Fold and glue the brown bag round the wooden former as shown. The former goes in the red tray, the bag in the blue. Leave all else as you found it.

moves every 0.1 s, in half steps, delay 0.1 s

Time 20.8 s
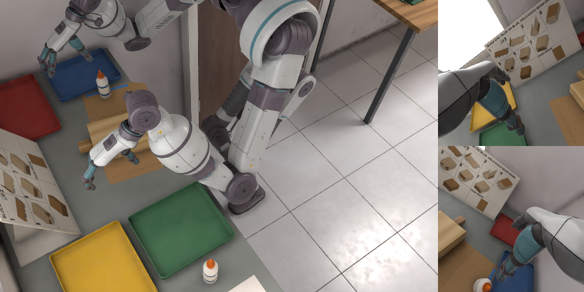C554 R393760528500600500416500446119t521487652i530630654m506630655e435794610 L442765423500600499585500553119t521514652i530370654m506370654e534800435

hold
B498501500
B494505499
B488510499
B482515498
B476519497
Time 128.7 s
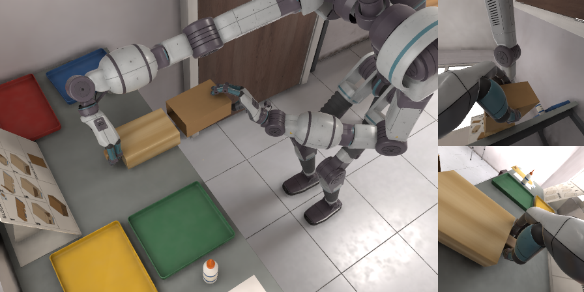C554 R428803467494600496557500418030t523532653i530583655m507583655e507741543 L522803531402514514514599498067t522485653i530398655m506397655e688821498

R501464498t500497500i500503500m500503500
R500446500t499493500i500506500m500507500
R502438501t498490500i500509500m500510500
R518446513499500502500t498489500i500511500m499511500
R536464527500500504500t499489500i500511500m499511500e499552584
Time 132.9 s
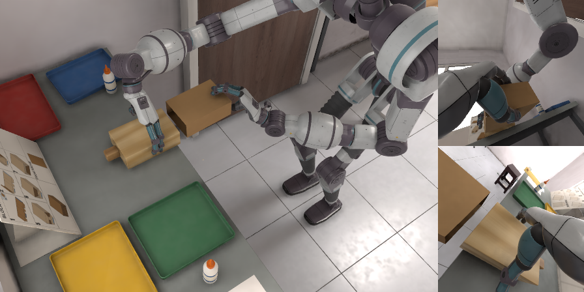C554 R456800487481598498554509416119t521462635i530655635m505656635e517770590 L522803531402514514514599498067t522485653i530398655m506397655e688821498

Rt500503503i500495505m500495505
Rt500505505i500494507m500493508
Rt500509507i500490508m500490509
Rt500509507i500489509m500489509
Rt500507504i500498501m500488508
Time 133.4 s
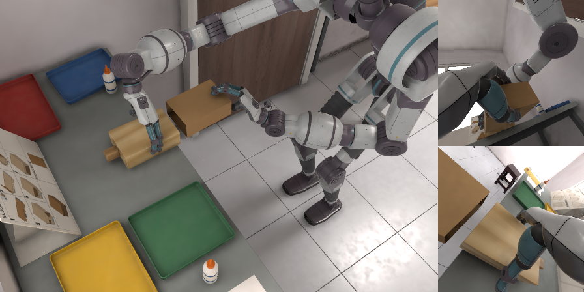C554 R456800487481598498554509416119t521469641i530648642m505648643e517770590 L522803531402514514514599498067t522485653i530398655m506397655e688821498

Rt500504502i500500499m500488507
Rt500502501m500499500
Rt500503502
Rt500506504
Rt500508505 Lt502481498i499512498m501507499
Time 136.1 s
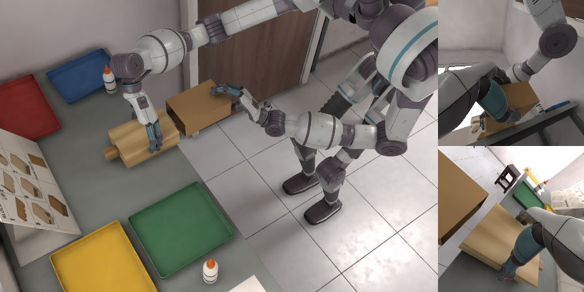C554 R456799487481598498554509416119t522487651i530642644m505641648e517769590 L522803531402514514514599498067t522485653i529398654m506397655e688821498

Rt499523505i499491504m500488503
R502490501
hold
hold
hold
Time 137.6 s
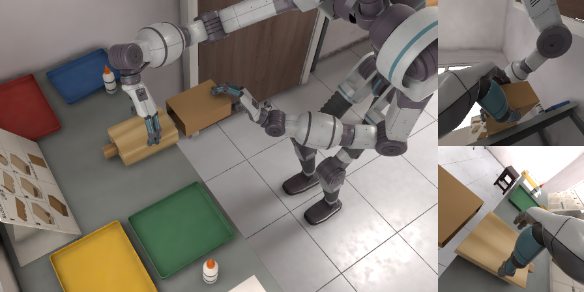C554 R456790487481598498554509416119t521490652i530642646m506635652e515766590 L522803531402514514514599498067t522485653i529398654m506397655e688821498

Ri500489506m500494501 Lt499482498
Ri500492504m500496500
Rt500497499m500501500
Rt500494497i500502499m500506498
Rt500489495i500506496m500509496
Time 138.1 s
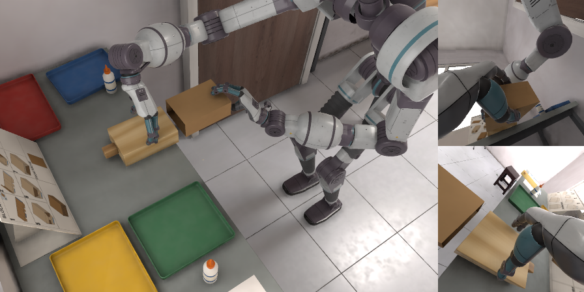C554 R456790487481598498554509416119t521487652i530631653m506630654e515766590 L522803531402514514514599498067t521486653i529398654m506397655e688821498

Rt500487494i500512494m500510494
Rt501488493i500510493m500511493
Rt500489493i500511492m500511492
Rt501489493i500509492m500510492
Rt498489490i500511490m500510491
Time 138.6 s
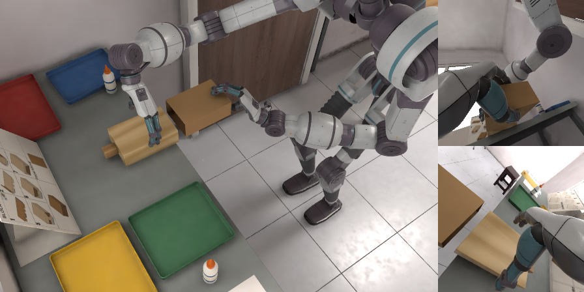C554 R456790487481598498554509416119t521470643i530644644m506645644e515766590 L522803531402514514514599498067t521486653i529398654m506397655e688821498

Rt500490491i500512490m500510492
Rm500509493
hold
Rt501498498m500502498
Rt500499498 Lt501481498i500512499
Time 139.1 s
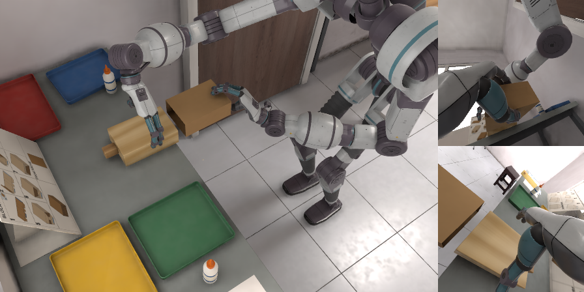C554 R456790487481598498554509416119t521458632i530658633m506658634e515766590 L522803531402514514514599498067t521485653i530398654m506397655e688821498

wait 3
R499498502500502500500
R494496508
R491500513500504500500i500499501
R493522510t500502502i500497502m500499501
R498548504m500498502
R502558501t500504506i500495505m500495505
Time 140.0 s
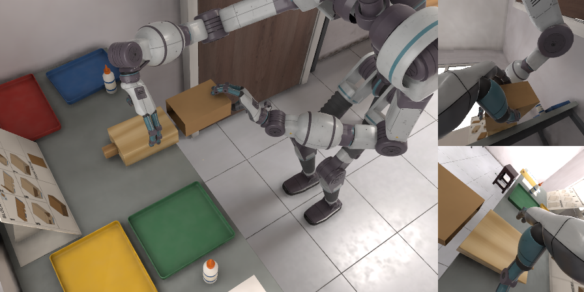C554 R455791489481598498552509415119t521458632i530657634m506658634e515767591 L522803531402514514514599498067t521485653i530398654m506397655e688821498

R500548500i499500500m500499500
R500526500t500506503i500496502m500498500 Lt502481498
Rt500501501i500498501m500498502
Rt500503500i500497502m500498501
Rt500506503i500495503m500497502
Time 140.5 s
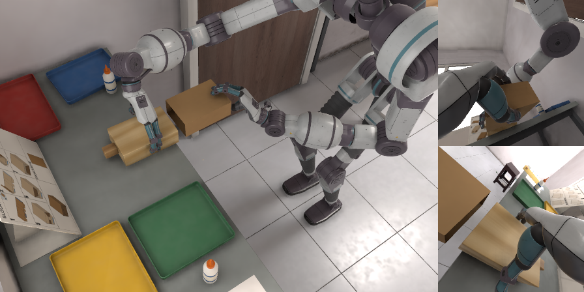C554 R455800489481598498552509415119t521464638i530652637m506654637e518770591 L522803531402514514514599498067t522486653i530398654m506397655e688821498

Rt500501502i500499502m500499502
Rt500504504i500497504m500496505
Rt500505505i500495506m500493507
Rt500508505i500491507m500490508
Rt500507504i500489508m500489508
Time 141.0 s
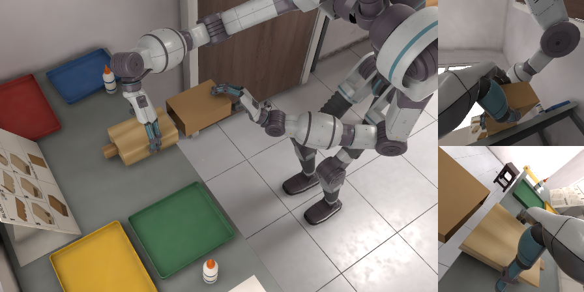C554 R455800489481598498552509415119t521471643i530647643m506648644e518770591 L522803531402514514514599498067t522486653i530398654m506397655e688821498

Rt500505502i500498500m500488507
Rt500504502m500488507
Rt500504502i500501498m500488505
Rt500506504m500500499
Rt500507504i500501499
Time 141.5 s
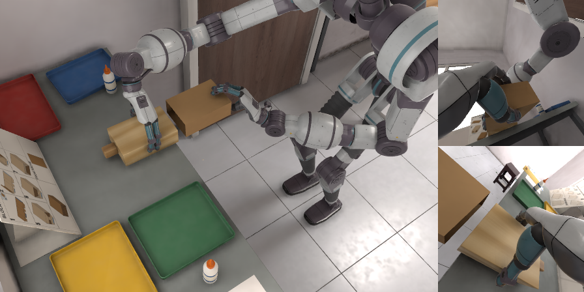C554 R455800489481598498553509415119t521478647i530643644m506637652e518770591 L522803531402514514514599498067t522486653i530398654m506397655e688821498

Rt500502499i500497501m500495501
Rt501509501i500491504m500488504
Rt501516502i500486505m500484504
hold
Rt500517504i500491503m500485503
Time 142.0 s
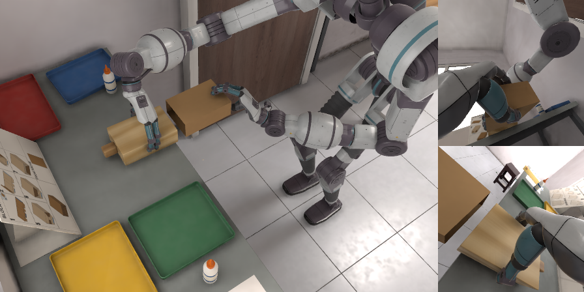C554 R455800489481598498553508415119t522482648i530638647m506636652e518770591 L522803531402514514514599498067t522486653i530398654m506397655e688821498

hold
Rt499517504
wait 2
R500496500
R500490500
R500480500m501483502
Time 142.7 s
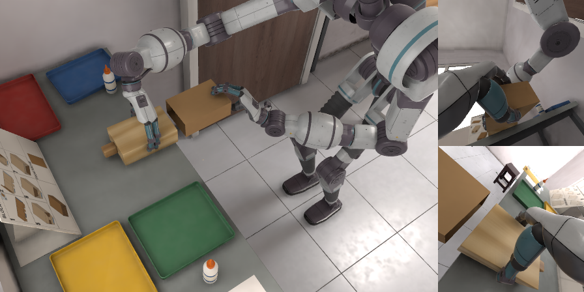C554 R455800489481598498553508415119t522484649i530637647m506636653e518770591 L522803531402514514514599498067t522486653i530398654m506397655e688821498

R500470500
R500460500
R502456501
R500466500
Rt497515502
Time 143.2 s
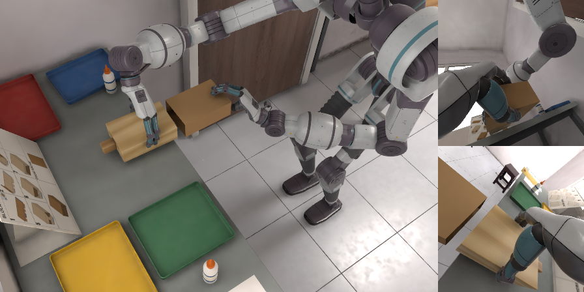C554 R455792489481598498552509415119t523484649i530637647m506636653e516767591 L522803531402514514514599498067t522486653i530398654m506397655e688821498

R503496499
hold
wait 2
Rt496514502
R502492501
hold
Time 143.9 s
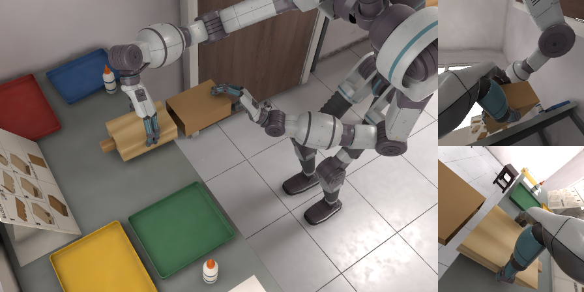C554 R455793489481598499552509415119t523485649i530637647m506636653e516767591 L522803531402514514514599498067t522486653i530398654m506397655e688821498

hold
hold
hold
Le497502487
Rt495513502
hold
